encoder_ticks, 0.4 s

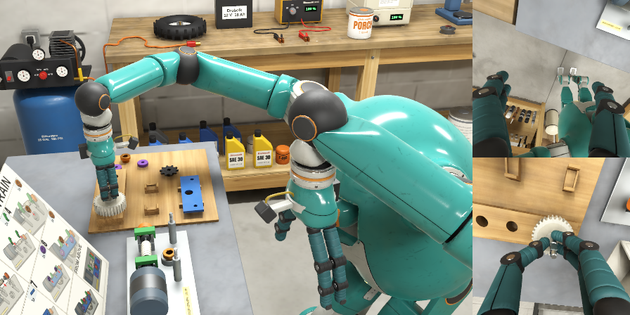R joints 121 70 -83 80 104 -93 -51, 588 -276 71, 0 0 -100, 4 100 0, 2, tips 0 -11 146, 12 8 148, -12 9 147. L joints 136 89 -69 111 -57 111 -30, 394 266 228, 0 0 -100, 0 -100 0, 126, tips 0 75 145, 12 -74 147, -12 -74 147. Torso joints 383. Base. Camera 716 741 742, -35 -79 -51, -91 41 -1
3421,2848,1104,2960,3232,995,1466,2,0,-11,146,12,8,148,-12,9,147,3594,3065,1267,3316,1405,3315,1708,126,0,75,145,12,-74,147,-12,-74,147,383,0,0,2048

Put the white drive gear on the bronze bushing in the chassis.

3442,2846,1092,2950,3244,986,1461,0,0,-3,143,12,1,145,-12,4,145,3593,3066,1267,3318,1404,3314,1708,126,0,75,145,12,-74,147,-12,-74,147,383,0,0,2048
